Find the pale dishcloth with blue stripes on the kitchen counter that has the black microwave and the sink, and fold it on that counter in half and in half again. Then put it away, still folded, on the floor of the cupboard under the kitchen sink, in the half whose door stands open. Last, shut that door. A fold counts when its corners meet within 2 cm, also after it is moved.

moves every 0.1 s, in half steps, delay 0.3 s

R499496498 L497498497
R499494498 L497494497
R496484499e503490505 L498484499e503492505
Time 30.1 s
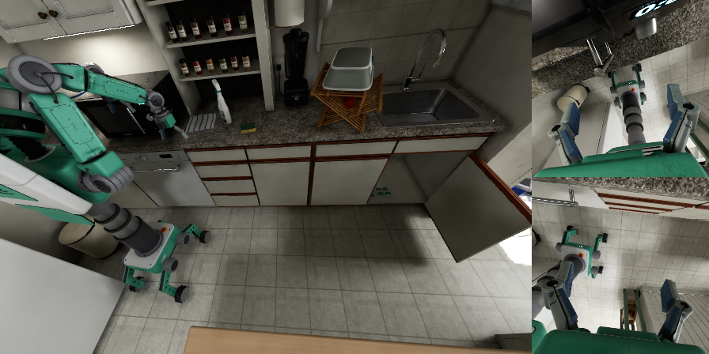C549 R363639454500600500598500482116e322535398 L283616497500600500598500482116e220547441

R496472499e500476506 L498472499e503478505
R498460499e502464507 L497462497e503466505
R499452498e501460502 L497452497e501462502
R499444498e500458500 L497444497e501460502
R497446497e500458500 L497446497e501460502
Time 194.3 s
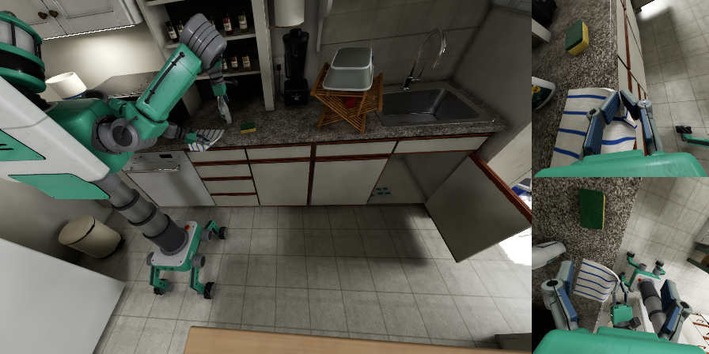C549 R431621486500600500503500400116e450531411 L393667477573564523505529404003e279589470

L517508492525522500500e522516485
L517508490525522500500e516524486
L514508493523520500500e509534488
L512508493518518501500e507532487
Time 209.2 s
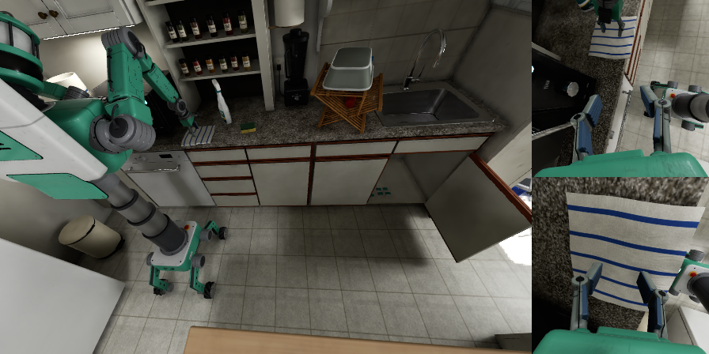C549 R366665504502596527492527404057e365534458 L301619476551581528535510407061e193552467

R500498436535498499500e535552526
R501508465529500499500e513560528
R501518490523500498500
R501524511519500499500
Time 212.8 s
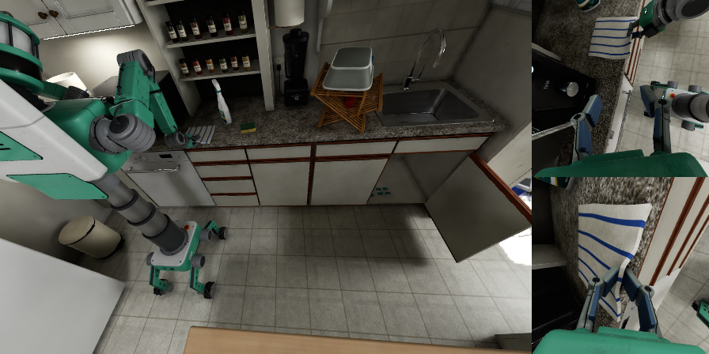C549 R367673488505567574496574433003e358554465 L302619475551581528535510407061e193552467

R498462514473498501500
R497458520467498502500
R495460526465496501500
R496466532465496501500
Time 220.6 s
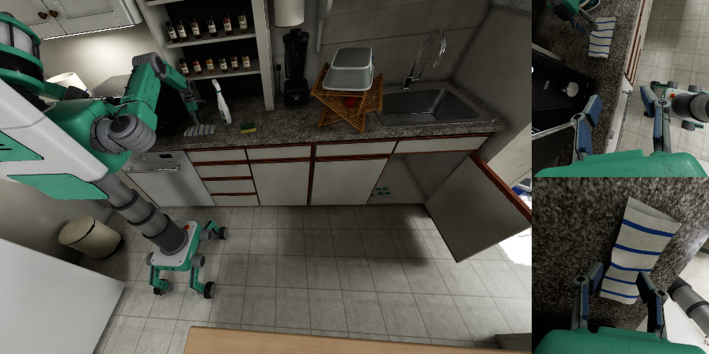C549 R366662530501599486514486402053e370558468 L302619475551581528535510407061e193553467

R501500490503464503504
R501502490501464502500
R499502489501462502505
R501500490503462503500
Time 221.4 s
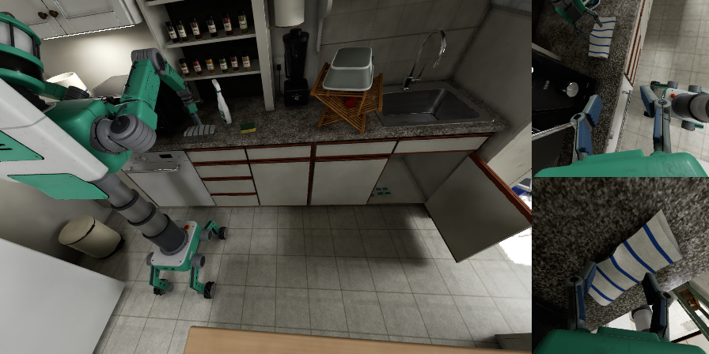C549 R365663528503600491564491423071e372553467 L302619476551581528535510407061e193553467

R499500489503464503505
R501500490503464503500
R501500490503462503504
R501502490503462503500e524504502
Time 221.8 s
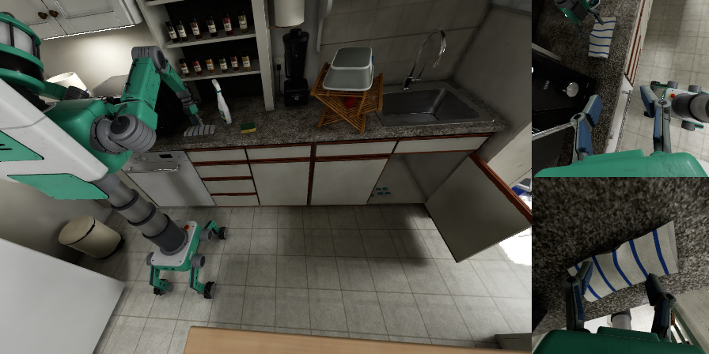C549 R365664526503600495582494444079e374551467 L302619476551581528535510407061e193553467

R501500490503464503504
R499502487501464504500
R499500489501464502500
R500500492503470503500
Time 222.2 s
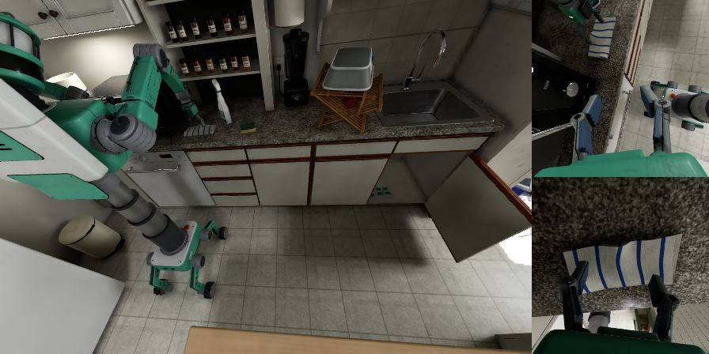C549 R365664524502600498595497468088e378550466 L302619475551581528535510407061e193553467

R500498494503478503503
R502500494501488502500
R501498496500496500500
hold
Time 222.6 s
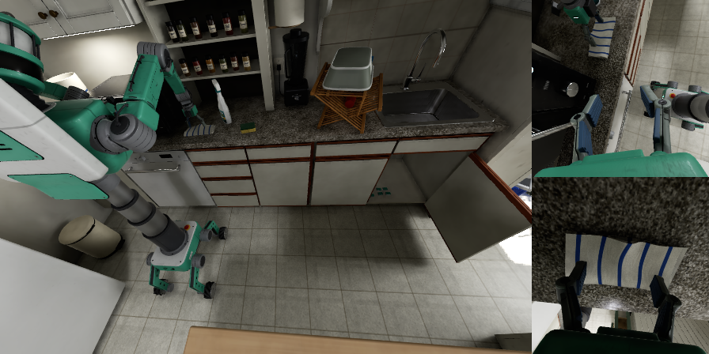C549 R364665522501600500600499493092e382549466 L302619476551581528535510407061e193553467

hold
R502498499500500500500
hold
R503500503500500500492
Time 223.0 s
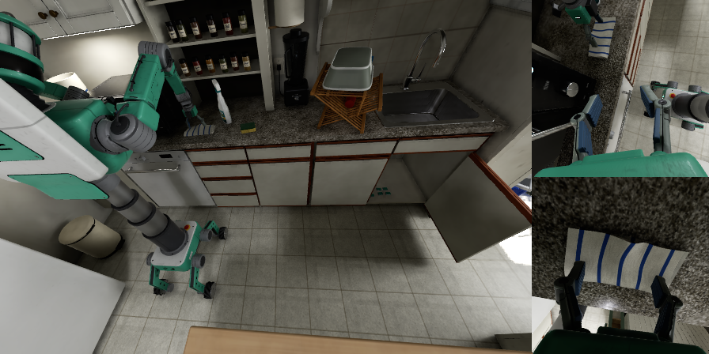C549 R364665522500600500600500498095e382549466 L302619476551581528535510407061e193553467

R507504514
R509510521500500500487
R509514523
R506518516
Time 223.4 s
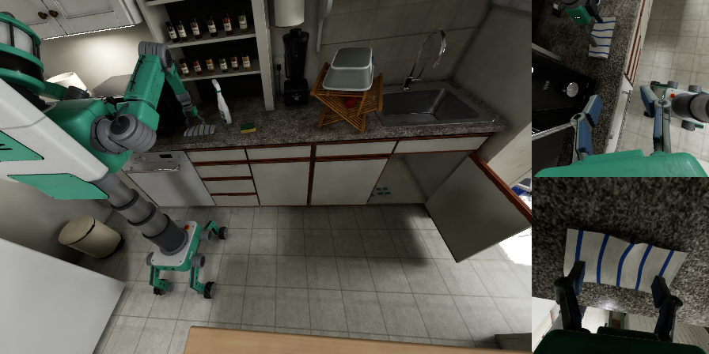C549 R364666523500600500600500498095e383549466 L302619475551581528535510407061e193553467

R504520507
R502520499
R501512496
R501504496
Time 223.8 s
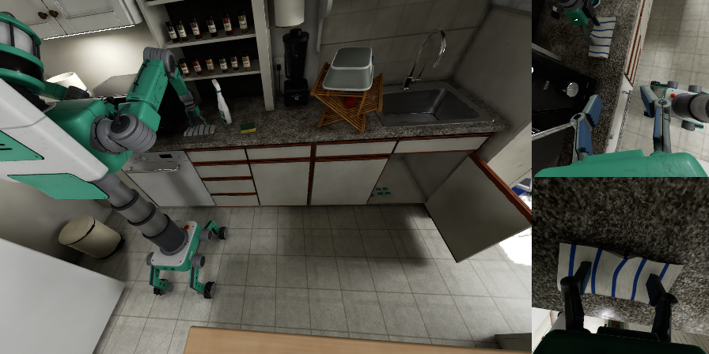C549 R366669527500600500600500498082e383555468 L302619476551581528535510407061e193553467

R501502496
R501502498500500500506
R501502498
hold
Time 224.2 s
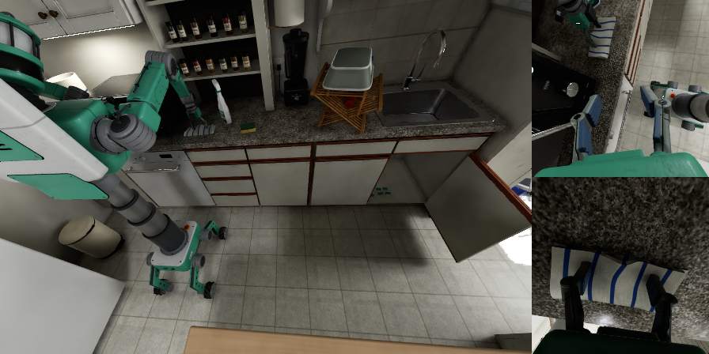C549 R366672528500600500600500498082e383558469 L302619475551581528535510407061e193552467

hold
hold
hold
R501500496500500500508
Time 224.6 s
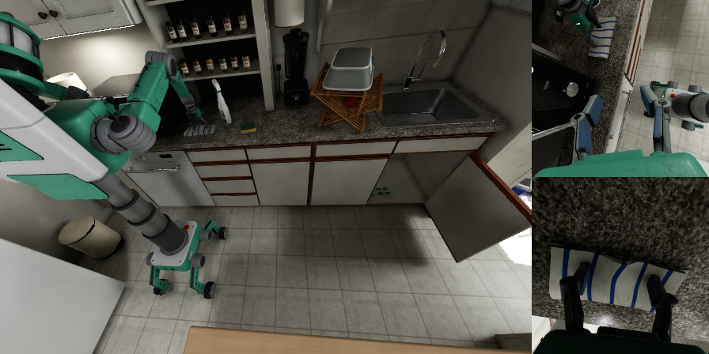C549 R366672528500600500600500498088e383558469 L302619475551581528535510407061e193553467

R497502497
R494502498
R492502498
hold
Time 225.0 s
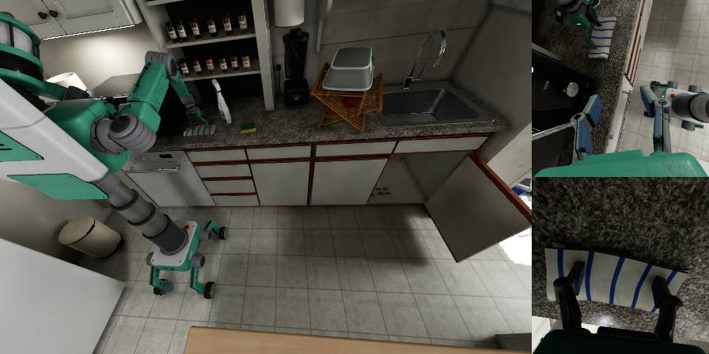C549 R366673527500600500600500498096e383558469 L302619475551581528535510407061e193553467

R497502497
hold
hold
hold
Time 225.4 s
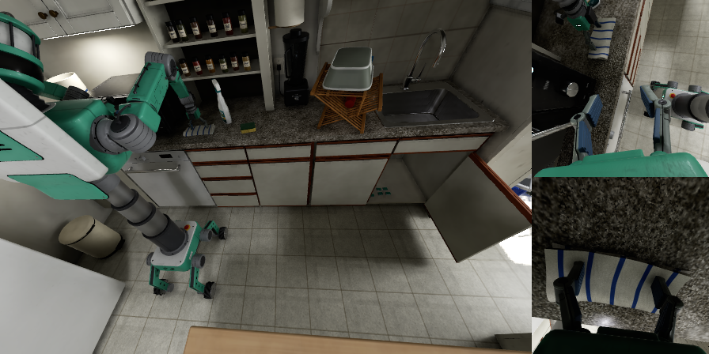C549 R365673528501600500600499498096e382559469 L302619475551581528535510407061e193553467

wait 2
R499502496499504502500
R500504492499512502500
R503504488500522500500
R505502483500530500500
R505502481500536500500
R507504481500538500500
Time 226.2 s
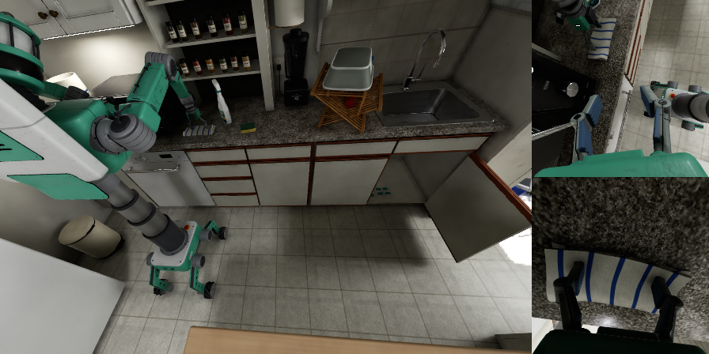C549 R365673527500600500600500495096e382559469 L302619475551581528535510407061e193553467

R507504481500538500500
R507502481499538502500
R507502481499538502500
R507504479500538500500
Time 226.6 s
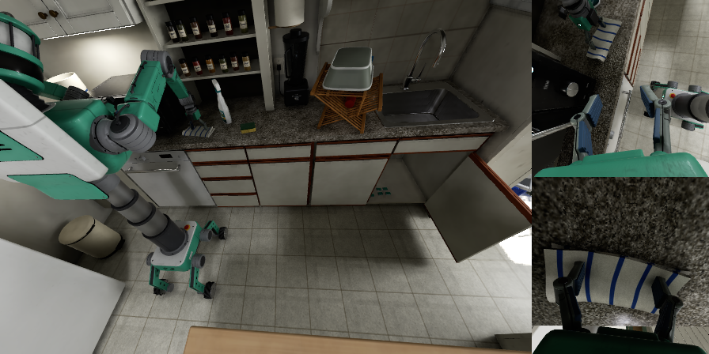C549 R365673525500600500596500472096e379556468 L302619475551581528535510407061e193553467

R507504479498536499500
R506502479498538499500
R507502481500538500500
R507504481499538502500
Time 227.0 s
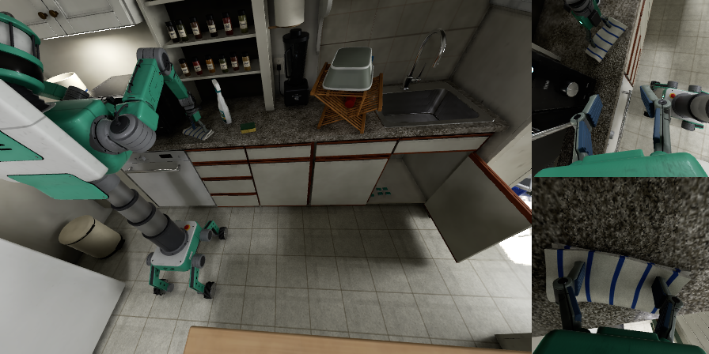C549 R366673522500600501585500447096e377553467 L302619475551581528535510407061e193553467

R507504479499538502500
R507502479500538500500
R507504481500538500500
R507504481500538500500
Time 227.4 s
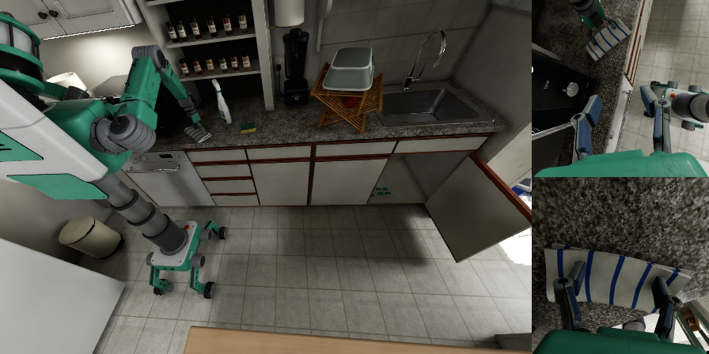C549 R367673518500600500568500427096e375551467 L302619475551581528535510407061e193553467

R505502481499536502500
R507504479499536502500
R507504479498538499500
R507502479498538499500
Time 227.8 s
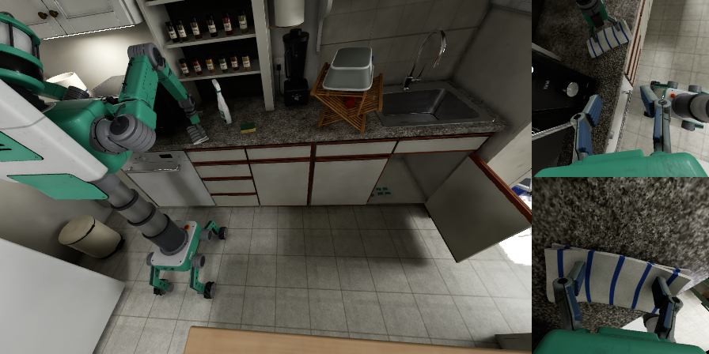C549 R368673515500600501546501411096e372549466 L302619475551581528535510407061e193553467

R505502481500538500497
R507504481500538500496
R506504483500534500509
R504502485499528502500
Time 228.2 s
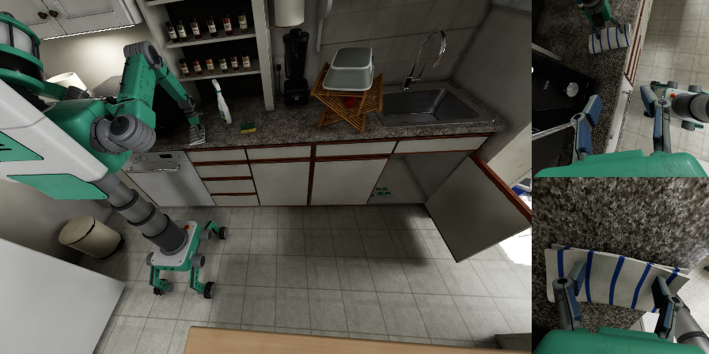C549 R369673512500600500522500402095e370547465 L302619475551581528535510407061e193553467

R504502486499520502500
R504504493500510500490
hold
hold
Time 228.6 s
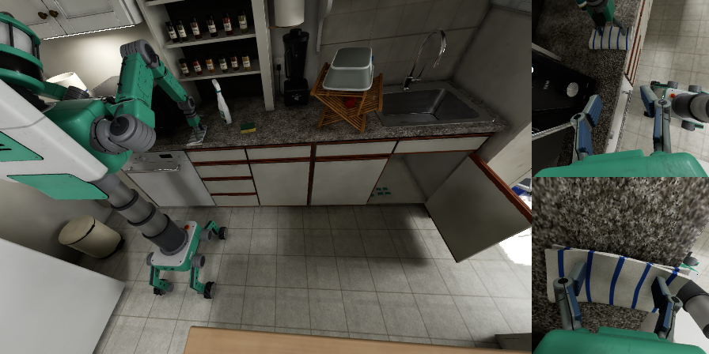C549 R370673509500600500498500400095e368546464 L302619475551581528535510407061e193553467

hold
R501502496500500500505
R502506494
hold
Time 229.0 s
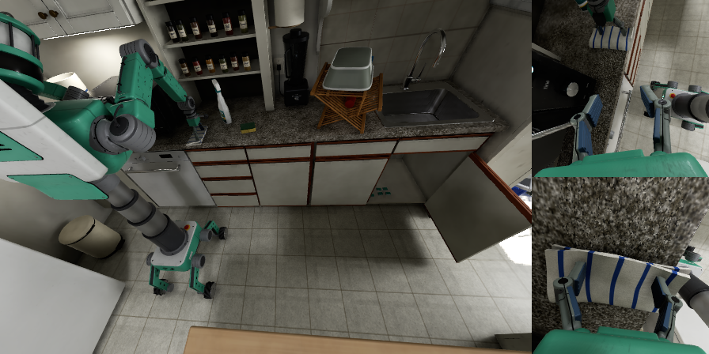C549 R370673509500600500494500400091e368546464 L302619475551581528535510407061e193553467

hold
hold
R503502497500500500497
hold
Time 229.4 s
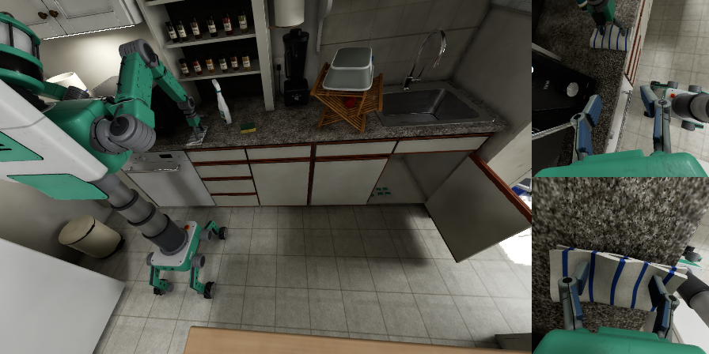C549 R370673509500600500494500400092e367546464 L302619475551581528535510407061e193553467

R502496499
R502484494500500500496
R501474490502500501500
R499466481508500500500
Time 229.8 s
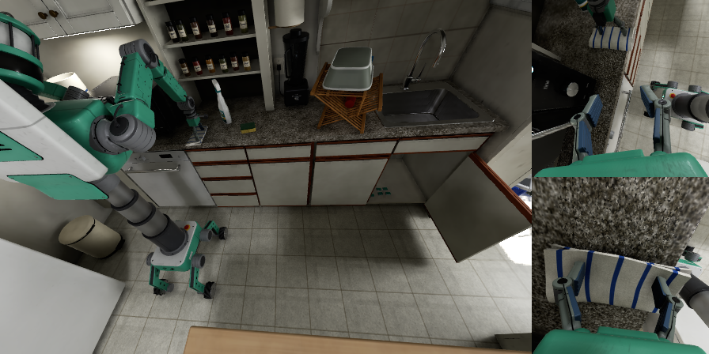C549 R370673509500600500494500400096e367546464 L302619475551581528535510407061e193553467

R495464470516500500495
R490474458527500499500
R488486449533500498495
R487492445538500497500
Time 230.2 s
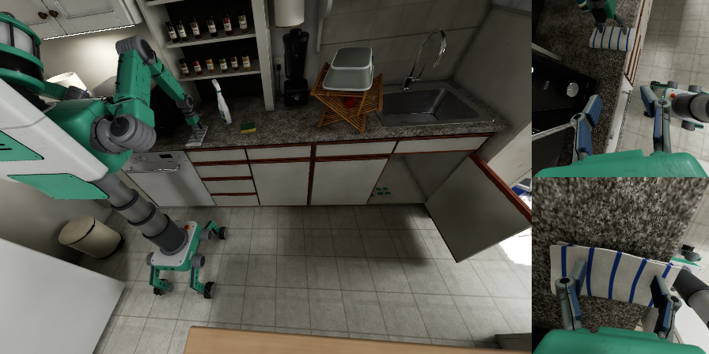C549 R370669507500600502494502400093e367541462 L302619476551581528535510407061e193553467

R489492446540502498494
R489492447540502498500
R489492447538500497495
R486492449538500497500e480522511
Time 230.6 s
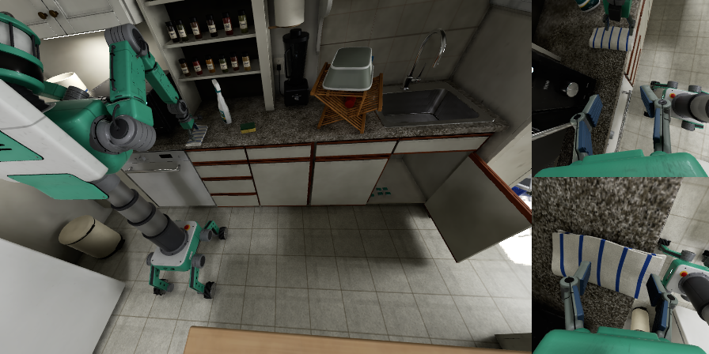C549 R367665497501597525494525403083e367532457 L302619475551581528535510407061e193553467

R487494455538500497500e486538521
R491502471533500498500e507552529
R497512489527500499500e520560534
R500520506523500500500e512560532
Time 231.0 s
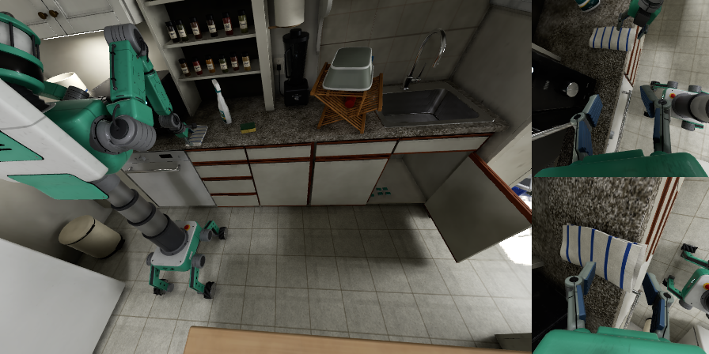C549 R365664486503586551494551414072e366533457 L302619475551581528535510407061e193553467

R502524517519500499497e502556525
R503528521517500498500e500554523
R502526523515500500500e515554521
R503522519513500499500e524546519
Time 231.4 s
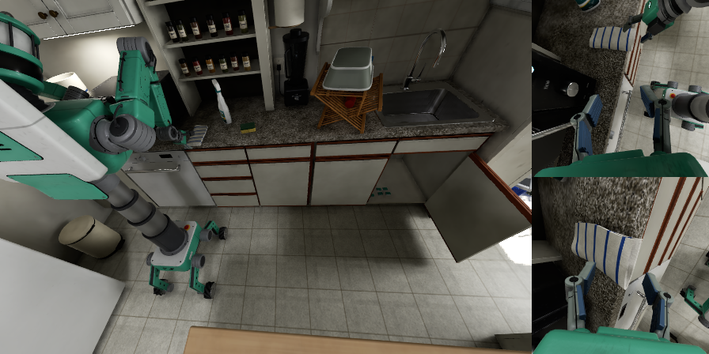C549 R363666483504574568495568427072e368544463 L302619476551581528535510407061e193552467

R505516514508500500500e524536512
R502506507e511520505
R502500501502500501500e506510502
hold
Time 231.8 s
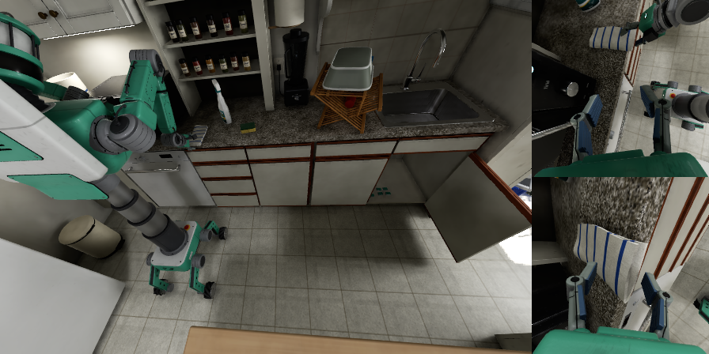C549 R363672488505566575496575434069e370555468 L302619476551581528535510407061e193553467

hold
hold
hold
R500498500
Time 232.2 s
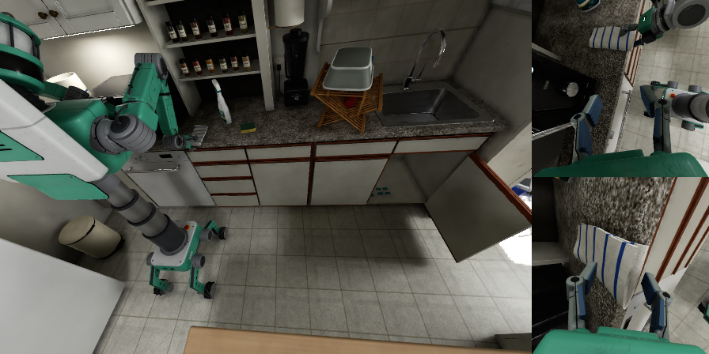C549 R363674489505564576496577436069e372557468 L302619475551581528535510407061e193553467

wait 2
R502496499500500500473
hold
R502498499502500499460
R501494498502500499460
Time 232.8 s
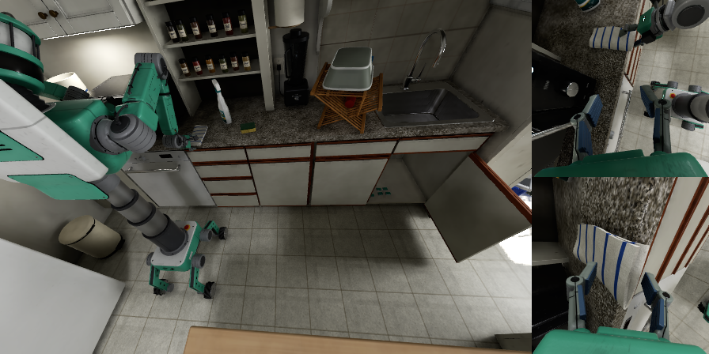C549 R363674490505565576496576436069e372557468 L302619476551581528535510407061e193553467

R501490498500500500460
R501486498
R501488498
R501490498500500500460
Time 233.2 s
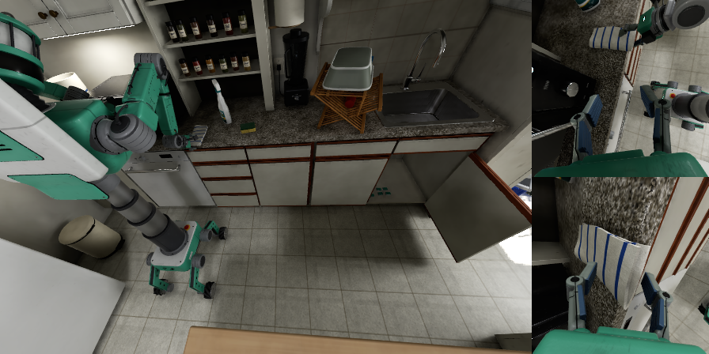C549 R363673490505564577496577436069e371557468 L302619476551581528535510407061e193553467

R501492498500500500471
R502488501494500500500
R503482503483500502500
R502472507475502502500
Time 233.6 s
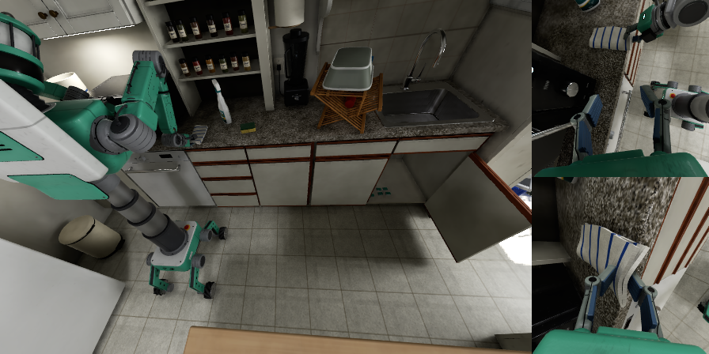C549 R363671490505564576496577436006e372555468 L302619475551581528535510407061e193553467

R504466509468500502500
R502464515466500504500
R503466521464500503500
R503468530464500503500
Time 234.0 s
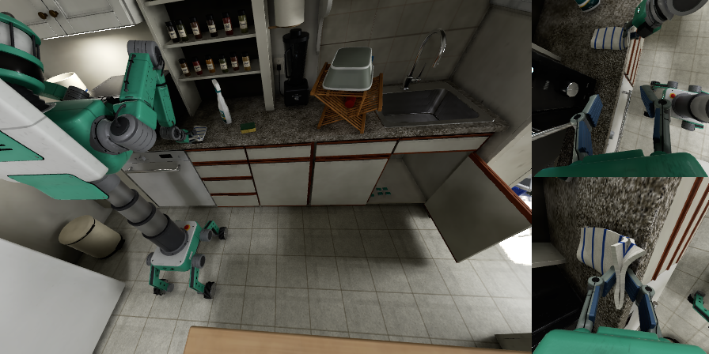C549 R363667491505574567495567426005e374546465 L302619476551581528535510407061e193553467

R503470536462500503500
R502476540462500503500
R502480540464500503500
R502486542464500503500
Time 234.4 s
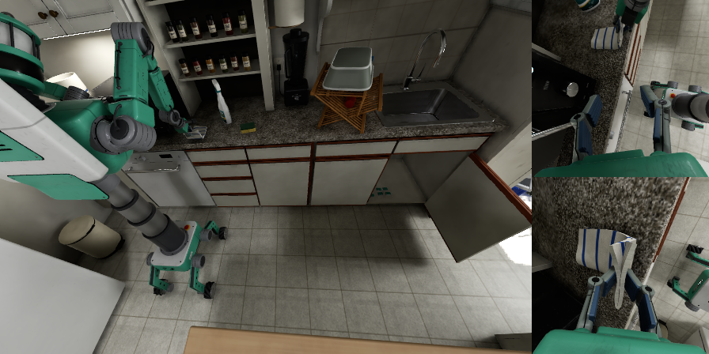C549 R364661497503589546494546411005e374531457 L302619475551581528535510407061e193553467

R503492544464500503500e441538512
R503498544464500503500e471552525
R505504545464500503500e499560537
R505510543464500503500e518570544
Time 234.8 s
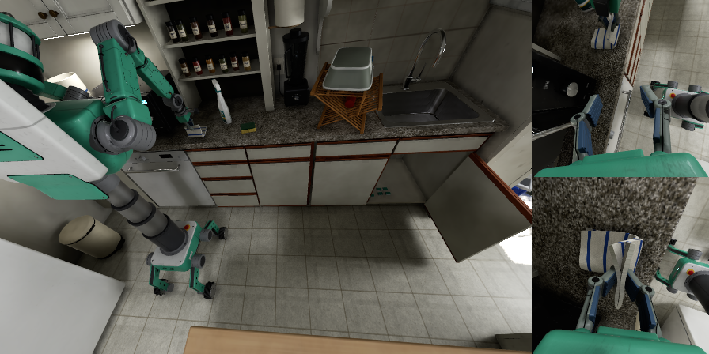C549 R364657506501598521493521403005e360529453 L302619475551581528535510407061e193553467

R506512541467500502500e533578548
R507516537468500502500e538584545
R505518534470500503500e535594542
R504520532473500501500e529606539
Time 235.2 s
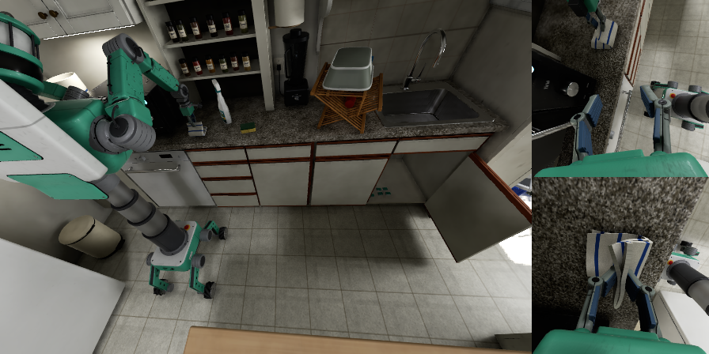C549 R365659517499600496493496400005e358540460 L302619476551581528535510407061e193552467

R505520530475500502500
R502518523477500502500
R502512515483500502500
R503504505
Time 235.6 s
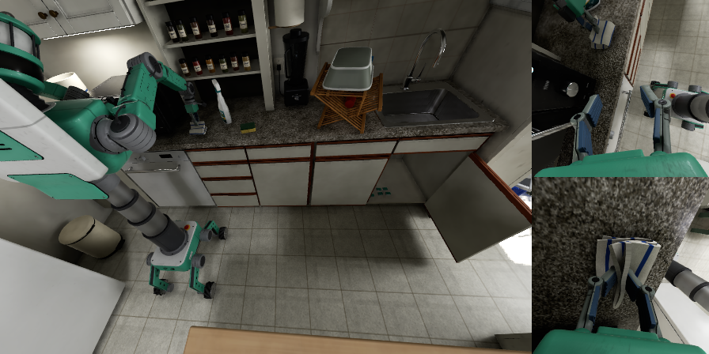C549 R365663524499597477493477403005e364558468 L302619475551581528535510407061e193552467

R502498499498500501500
hold
hold
hold
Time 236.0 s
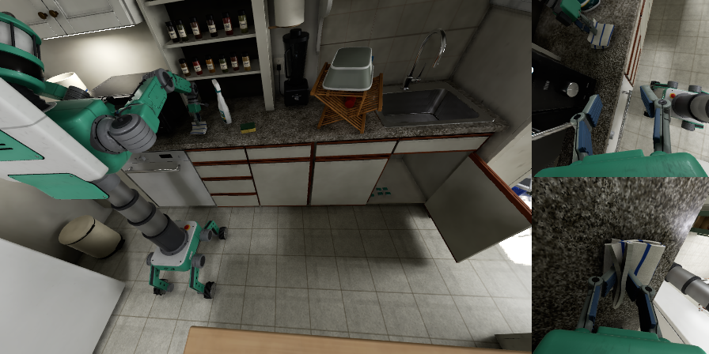C549 R366666528498594465494465407005e368575471 L302619476551581528535510407061e193552467

hold
R502496494
hold
hold
R502496494498500499500
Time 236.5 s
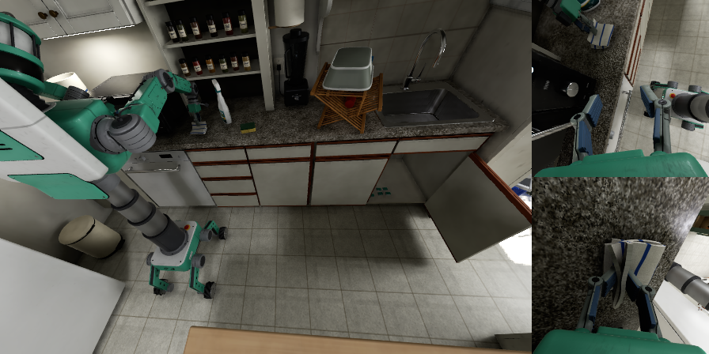C549 R366666528497594465494465407005e369576471 L302619476551581528535510407061e193552467

hold
hold
R491496496
R483496495500500500514
R486496496
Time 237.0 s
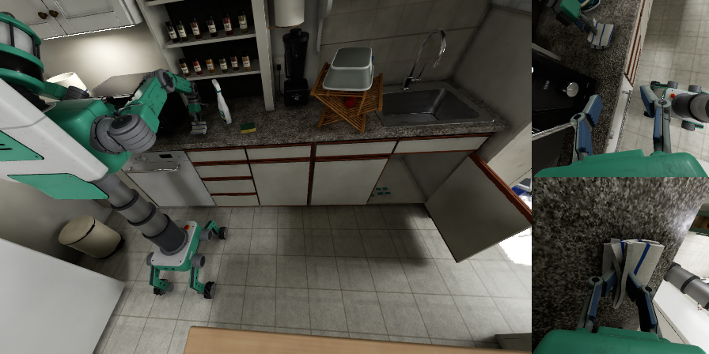C549 R366666528498593464494464407005e368575471 L302619476551581528535510407061e193552467

hold
hold
hold
hold
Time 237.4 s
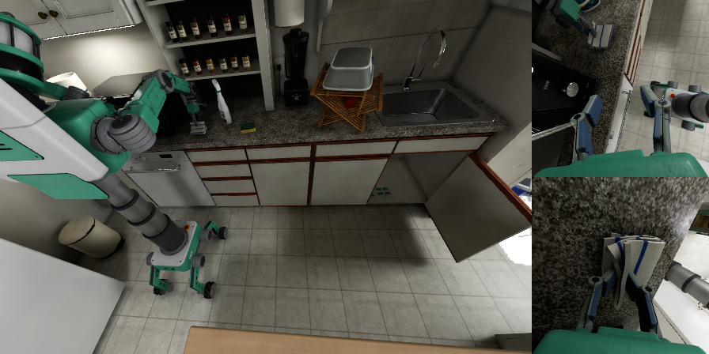C549 R363666528498593464493464407005e367576471 L302619476551581528535510407061e193552467

R502498494500500500515
hold
hold
hold
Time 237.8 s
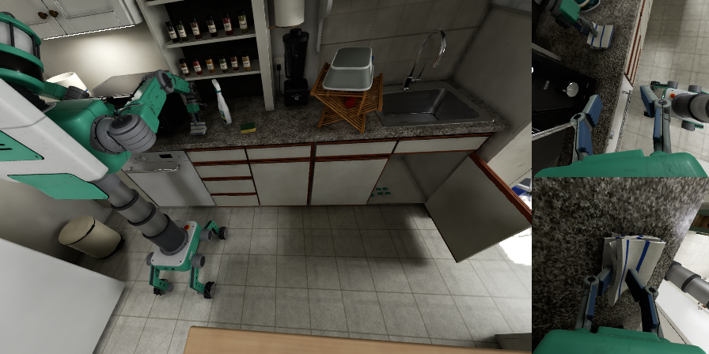C549 R363666528498593464493464407019e367576471 L302619476551581528535510407061e193552467

R501494496502500501503
R502486501506500502500
R501476502512500501506
R503468503519500499500
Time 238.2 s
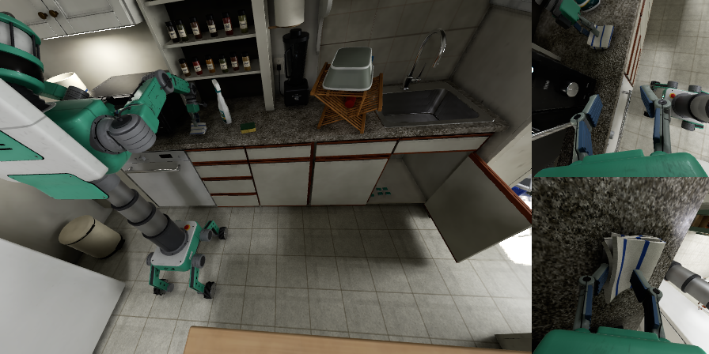C549 R363666528498593464493464407034e367576471 L302619476551581528535510407061e193552467

R501464502521498497500
R502472499518488501500
R503484497512476503497
R503494495507468504500
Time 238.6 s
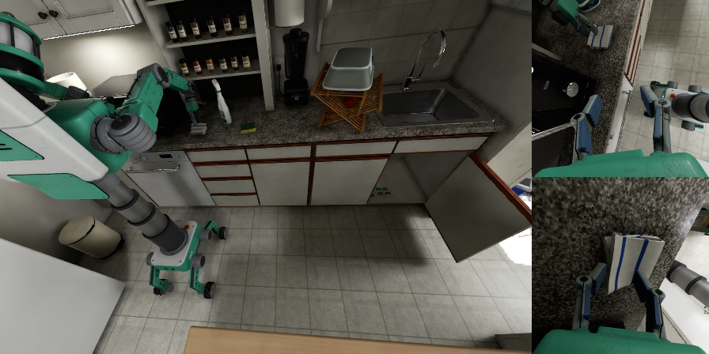C549 R363662529498596472493472404044e366567470 L302619476551581528535510407061e193552467

R503496495505464503495
R502496494503462503500
R502496494503462503500
R502496494505462503500
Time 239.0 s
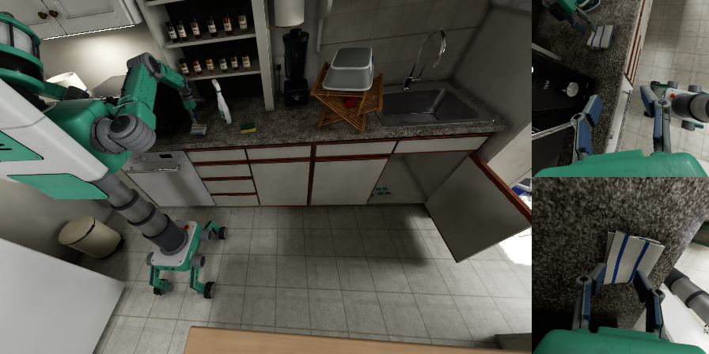C549 R363659529500598481508481402043e364558468 L302619475551581528535510407061e193553467

R504496493505464503496
R502498494503464505500
R502498494503464505497
R502498492503462503500
